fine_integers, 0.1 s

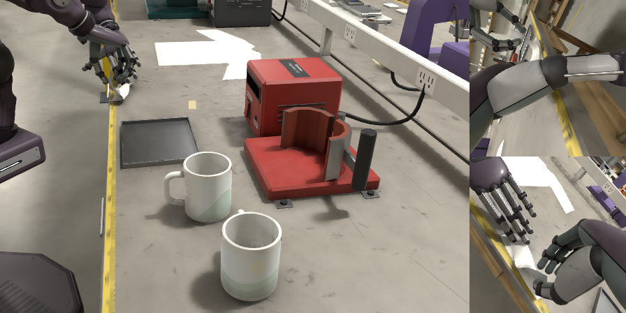R 257 400 943, 2 5 -100, 34 94 6, 15, tips 15 25 140, 21 55 141, 4 56 141, -12 59 136, -27 61 121. L 153 566 861, 44 19 -88, -66 73 -18, 114, tips 127 22 46, 23 -148 121, 5 -171 116, -18 -155 118, -41 -136 96. Camera 1119 -381 1366, -45 74 -50, 84 54 3
25667,40034,94254,5437,30841,856,1487,1513,2530,14005,2149,5478,14107,397,5556,14118,-1225,5860,13585,-2736,6080,12061,15345,56553,86128,-10090,24471,84,11420,12660,2189,4612,2285,-14843,12061,452,-17076,11622,-1761,-15519,11838,-4146,-13600,9596

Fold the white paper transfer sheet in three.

25661,40042,94253,5436,30842,856,520,1513,3079,13905,2149,4879,14006,397,4957,14017,-1225,5362,13585,-2736,5582,12061,15353,56584,85974,-10041,24538,255,11420,12681,2159,4625,2459,-14551,12323,457,-17096,11637,-1810,-15904,11362,-4146,-13680,9515
